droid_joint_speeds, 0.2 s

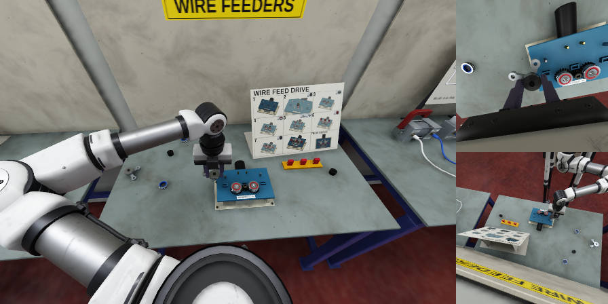R joints -69 102 85 130 78 87 -60, 600 17 125, 0 1 -100, -3 -100 -1, 36. Torso joints 608. Base. Head -4 47. Camera 250 -5 600, 68 -5 -73, -7 -100 0

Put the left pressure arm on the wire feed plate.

[0.58, 0.05, -0.02, -0.07, -0.03, -0.04, -0.62, 0.76, -0.002, 0.000, 0.000, 0.00, 0.00, 0.00]
